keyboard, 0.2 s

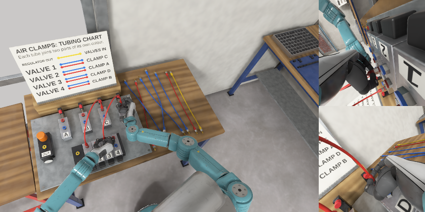R -95 1048 619, -75 28 60, 62 -2 79, 1, tips 19 35 106, 19 57 107, 6 45 63. L -152 1046 403, -21 42 88, -97 3 -25, 1, tips 17 -35 106, 19 -57 108, 6 -45 63. Base. Camera 1125, 11 86 50, 99 -12 0

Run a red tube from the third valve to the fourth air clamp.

R> r5 s1 x1 L> r4 x1
